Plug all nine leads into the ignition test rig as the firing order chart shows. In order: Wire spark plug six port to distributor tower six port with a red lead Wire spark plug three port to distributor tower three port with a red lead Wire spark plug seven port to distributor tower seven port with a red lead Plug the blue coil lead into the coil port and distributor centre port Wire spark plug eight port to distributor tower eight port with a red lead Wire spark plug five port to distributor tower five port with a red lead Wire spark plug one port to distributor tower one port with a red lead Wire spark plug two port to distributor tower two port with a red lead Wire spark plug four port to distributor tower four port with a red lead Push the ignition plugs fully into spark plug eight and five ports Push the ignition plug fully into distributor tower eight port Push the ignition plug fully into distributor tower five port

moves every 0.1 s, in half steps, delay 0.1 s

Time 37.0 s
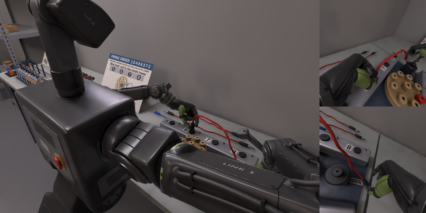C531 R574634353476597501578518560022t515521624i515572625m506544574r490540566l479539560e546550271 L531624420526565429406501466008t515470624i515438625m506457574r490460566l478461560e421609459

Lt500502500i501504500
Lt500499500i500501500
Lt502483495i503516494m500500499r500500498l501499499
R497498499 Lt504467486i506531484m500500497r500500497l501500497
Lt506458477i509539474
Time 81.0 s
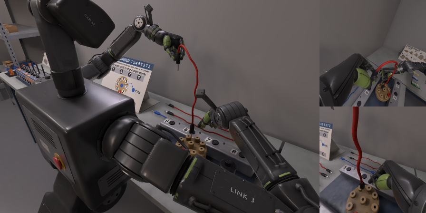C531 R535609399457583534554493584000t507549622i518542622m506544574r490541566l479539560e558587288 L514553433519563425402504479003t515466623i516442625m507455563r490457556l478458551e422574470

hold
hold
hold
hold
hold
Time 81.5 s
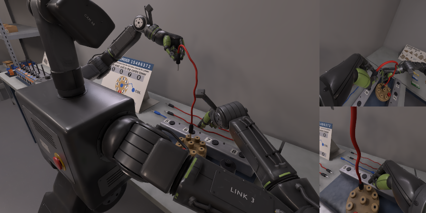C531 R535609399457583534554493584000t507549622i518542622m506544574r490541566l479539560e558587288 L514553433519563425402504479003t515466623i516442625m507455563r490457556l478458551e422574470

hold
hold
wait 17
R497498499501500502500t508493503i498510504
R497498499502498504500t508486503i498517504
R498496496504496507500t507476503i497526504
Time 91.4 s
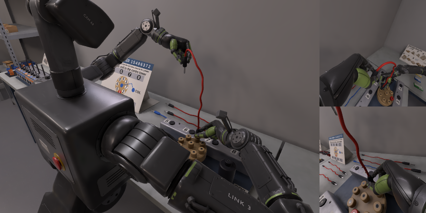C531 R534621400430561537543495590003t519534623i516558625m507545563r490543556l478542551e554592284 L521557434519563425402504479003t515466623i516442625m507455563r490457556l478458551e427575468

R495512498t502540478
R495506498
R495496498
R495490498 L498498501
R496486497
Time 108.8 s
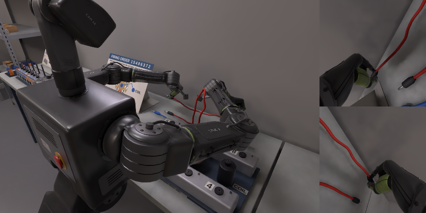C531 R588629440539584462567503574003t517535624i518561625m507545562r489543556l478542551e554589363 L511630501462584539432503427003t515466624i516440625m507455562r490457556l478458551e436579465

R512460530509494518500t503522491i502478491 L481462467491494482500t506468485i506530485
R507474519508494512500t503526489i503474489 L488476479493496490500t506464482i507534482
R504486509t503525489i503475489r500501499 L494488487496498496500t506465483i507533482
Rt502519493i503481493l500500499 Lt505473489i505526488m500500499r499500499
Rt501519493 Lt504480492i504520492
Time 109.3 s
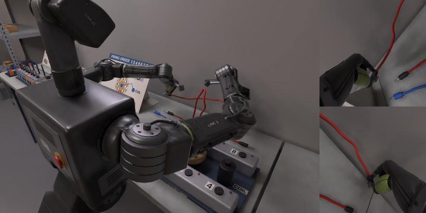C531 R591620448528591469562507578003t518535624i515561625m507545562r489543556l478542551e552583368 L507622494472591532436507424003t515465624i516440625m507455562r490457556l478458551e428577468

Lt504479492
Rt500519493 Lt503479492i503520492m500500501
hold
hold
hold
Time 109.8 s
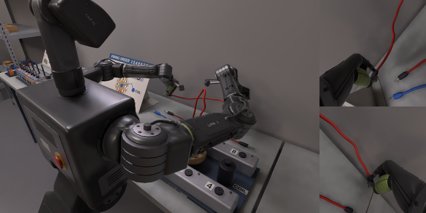C531 R591620448529591469562507578003t518535624i515561625m507545562r490544555l478542550e552583368 L507622494472591531436506424003t516465624i516440626m507455562r489457555l478458550e428577468

hold
B495498500
Rt499519493i504480492 B485493500
R496494493500500500500 B472487500
B461482499
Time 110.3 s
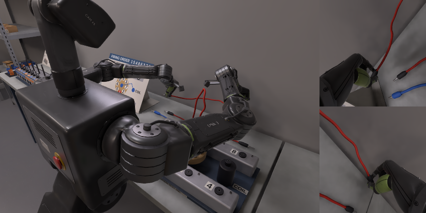C531 R590621445529590468562508578003t517535624i517561625m507545562r490544555l478542550e551583361 L506623490472591531436506424003t516465624i516440626m507455562r489457555l478458550e426577461

B452478499
B447476499
R499500498 L500498500 B447476500
B451478500
B457481499
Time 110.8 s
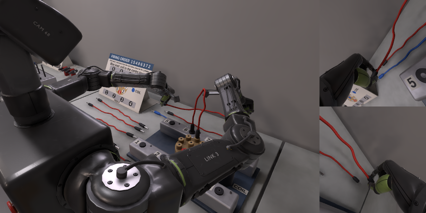C531 R582620413529591469562507578003t515535624i518561625m507545562r490544555l478542550e542583332 L498621459472591532435507424003t516465624i516440626m507455562r489457555l478458550e418577432

L500504504500500500500 B467485499
B480491500
hold
L499502507
Rt503519493
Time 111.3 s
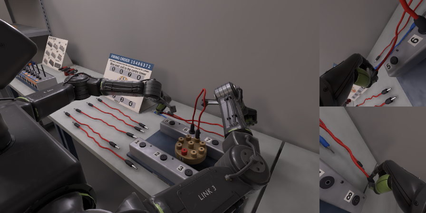C531 R579620399528591469562507578003t515535624i518561625m507545562r490544555l478542550e539583322 L495621446472590532435507424003t516465624i516440626m507455562r489457555l478458550e416577421

hold
hold
hold
hold
Rt504519493i501480492
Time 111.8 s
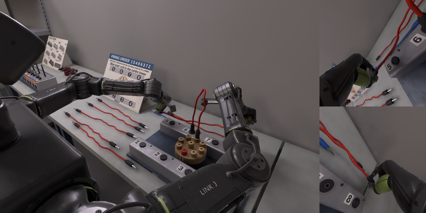C531 R579620401529591469562507578003t515535624i518561625m507545562r490544555l478542550e540583321 L495622447472591532435507424003t516465624i516440626m507455562r489457555l478458550e415577422

hold
hold
hold
hold
hold
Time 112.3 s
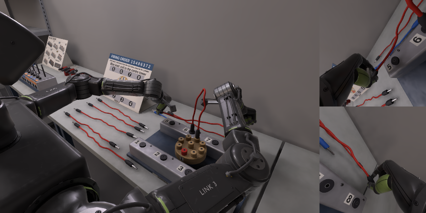C531 R579621401528591469562507578003t517535624i515561625m507545562r490544555l478542550e539583321 L495622447472591532435507424003t516465624i516440626m507455562r489457555l478458550e415577422

hold
hold
hold
hold
hold
Lt502480493i503521491r500500501
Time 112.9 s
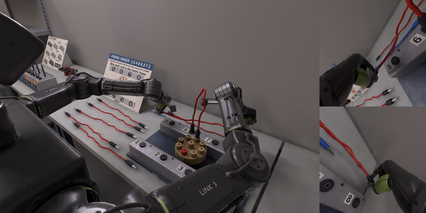C531 R579620401528591469562507578003t517535624i515561625m507545562r490544555l478542550e539583321 L495622447472591532435507424003t516465624i516440626m507455562r489457555l478458550e415577422

hold
Rt500519493
hold
hold
hold
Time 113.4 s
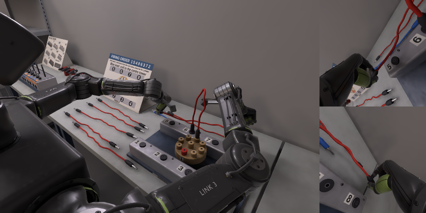C531 R579620401528591469562507578003t516535624i515561625m507545562r490544555l478542550e539583321 L495622447472591532435507424004t516466624i516440625m507455562r490457556l478458551e415577422

hold
hold
hold
hold
hold
hold
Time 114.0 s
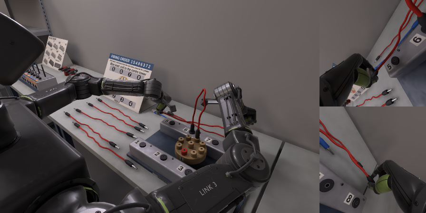C531 R579620401528591469562507578003t516535624i515561625m507545562r490544555l478542550e539583321 L495622447472591532435507424004t516466624i516440625m507455562r490457556l478458551e415577422

hold
hold
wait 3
R499494498503498505500 L493494481498498496500
R497490499505496511500 L488492461496498491500
R496484500509494518500 L480488436492496484500
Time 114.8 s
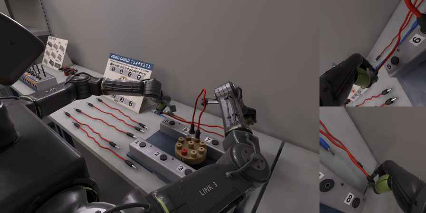C531 R579620401526592470561508579003t516535624i515561625m507545562r490544555l478542550e540582321 L494621445474591531436507423004t516466624i516440625m507455562r490457556l478458551e414577422

R492480502512492525500 L475484414488492477500t501476491i504522491
R489478501514490529500t500519493 L475482401487492473500e479512503
R485476501515488530500 L479482394484492472500t502472488i505526488e489512501
R480476501518488531500 L485484393484490472500t504468486i506530485
R478478500518488531500 L490486394483490470500t505465482i507534481
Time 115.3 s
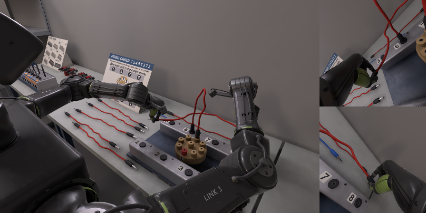C531 R576616402507598481552512584003t515535624i515561625m507545562r490544555l478542550e542581319 L490618423492598520443512419003t515466624i516440625m507455562r490457556l478458551e409580423

R471478496516488532500 L496484397483490470500t505461479i508537478
R464478495516488532500 L500484400483490470500t506458476i509541474e530520488
R460480491516488532500 L504482400483492470500e536492491
R457480485516488532500 L509482402483492470500e545468491
R453480481516488532500 L514484406484490472500t506460477e556462486
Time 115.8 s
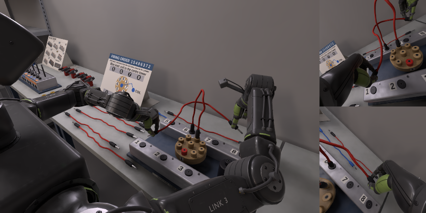C531 R567610403478598496538512592003t515535624i515561625m507545562r490544555l478542550e544584314 L490614394520598506454515412002t515464624i516440625m507455562r490457556l478458551e415584421

R446478477516488532500 L515488408484490472500t505463479i509540476e559478480
R446478471516488532500t502523490i505475489l501500501 L518488415483492470500t505462479i509540475e555504475
R447478468516486532500t503527488i506471487 L520486423483492470500t505463480i509540476e555522466
R445480465517486534500t503531485i506468483 L523486429483492470500t504469485i507534482r500500499e553528463
R444482463517486534500t504535482i508464480 L525486434485492470500t504465482i508537479e551528459
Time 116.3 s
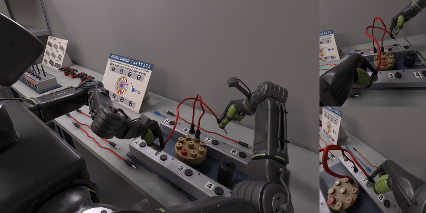C531 R552605396450586506524507597003t515535624i515561625m507545562r490544556l478542551e546593306 L496610370546589495466512407002t515464624i515440625m507455562r490457556l478458551e430582415

R448488463516486532500t505538479i509461477 L532490448485490470500t505462479i509540476e540526464
R458492469516486532500t505540478i508460475 L541494462483490470500t505460477i509542474e527528473
R471502486516486532500t507539478 L550504489483492470500t504466482i508536479e506526486
R482512504515486530500 L555516513486492471500t503473488i506530485m500500499r500499499
R489524514512488525500t510536480i508462477 L550528529488492477500t503471487i506532484r500499500
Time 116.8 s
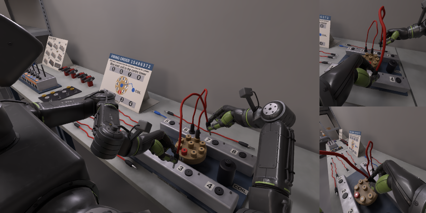C531 R539602388425565510511496599001t511536623i516561625m507545562r490544556l478542551e544604298 L508608357570571487477505403002t515464624i516440625m507455562r490457555l478458550e440589406

R492532515510492520500t510529486i505469484m500500499r500500499l500501499 L540534532490494480500t504466483i507535481
R495532509506496513500t511522491i504476489m500501499 L521530521494498487500t505462480i508538478m500500501
R499522503503498505500t510518494i502481493 L506522508t506459476i509541474
R499512498i503481493 L501512502499500498500t505461479i508539477
Rm500499501l500499501 Lt504468485i506533483m500499499r500500499
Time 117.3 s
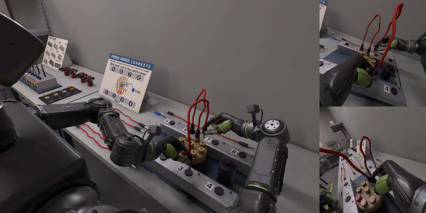C531 R538609391415551509505490599003t513535624i516560625m507546561r490544555l478543550e539609302 L518616363580559486482501402002t515465624i516440625m507455562r490456555l478458550e435597407

Lt503476490i505526488m500499498l500500499
Lt502481493i503521492m500500499
hold
Lm500501501r500500501l501500501
Rt502520492r500500501l501500500 L496496500
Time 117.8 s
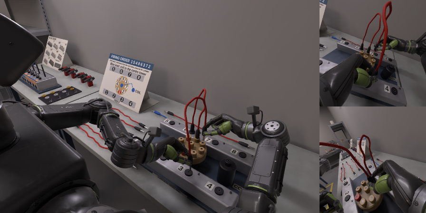C531 R538610391415551509505490599003t516535624i516560625m507545562r490544555l477542551e539609302 L519617363580558486482501402003t515466624i515440625m507455561r490456555l478458550e435597407

hold
hold
hold
hold
hold
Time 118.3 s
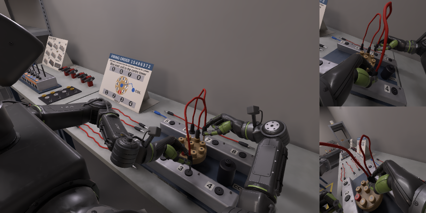C531 R538610391415552509505490599003t515535624i515561625m507545562r490543556l478542551e539609302 L518616363580558486482501402003t515466624i515440625m507455562r490456556l478458551e435597407

R496498500 L496498502501500502500
R494500501 L496498502503500505500
R494502501498500501500 L496498502503500510500
R496502502497500504500 L498498501504500512500
R496500502 L497500499503500510500
R496500500 L496498500502500508500
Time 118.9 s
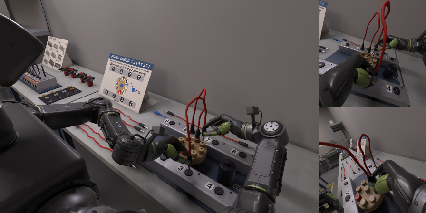C531 R538610392414550509505491599003t515535624i515561625m507545562r490543556l478542551e539609303 L518617364576564487482502402003t515466624i515440625m507455562r490456556l478458551e436596407

hold
Rt502519493
hold
hold
hold
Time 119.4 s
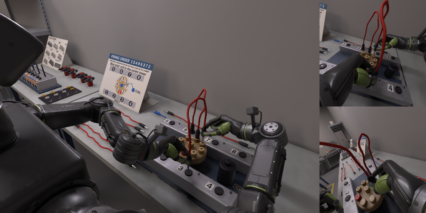C531 R538611392414550509505491599003t515535624i515561625m507545562r490543556l478542551e539609303 L518617364574567488482502402003t515466624i515440625m507455562r490456556l478458551e437595407

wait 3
L497498499
R497498499 L499500498t503479492m500500501
R497500499 L501502497
R498504496 L501504497
R496510497 L499510498
R496512497 L497514499
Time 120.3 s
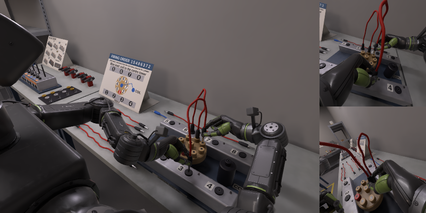C531 R538611391414550509505491599003t515535624i515561625m507545562r490543556l478542551e539610303 L519618363574567488482502402003t515466624i515440625m507455562r490456556l478458551e437595406

R496512500 L497512499
R496510500 L497508499
hold
L497500499
hold
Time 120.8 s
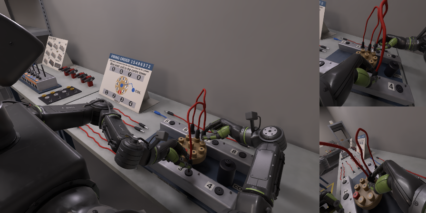C531 R538614391414550509505491599003t515535624i515561625m507545562r490543556l478542551e538611302 L519621363574567488482502402003t515466624i516440625m507455562r490456556l478458551e437597406

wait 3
R496500497
hold
Rt502521492i504478490
R496500500t502525490i505473488
Rt503529487i506470485
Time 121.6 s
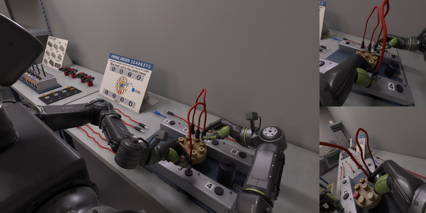C531 R538615391414550509505491599003t515535624i516560625m507545562r490543556l478542551e538611302 L519621363574567488482502402003t515466624i516440625m507455562r490457556l478458551e437597406

Rt504535482i507465480
R496500500496500502500t505539479i508462477 L497502499
R496502502495500503500t505540477i508460475 L498506501
R497504504495500503500 L500514500t502477491i504523490
R497504504495500503500 L500522500t503473488i505527487
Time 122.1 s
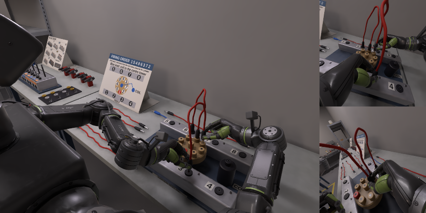C531 R538615391413549507505494600002t515536623i516561625m507545562r490543556l478542551e538610303 L519622363574566488482502402003t516466624i517440626m507455563r490456556l478458551e436598406

L500530500t502469486i504531484
R499504503497500499500 L500536500t501465483i502535480
R501506502 L500542500t502462479i505538477
R501510502t505538478 L504534498t503458476i507540474e494524492
R498514501 Le493526490
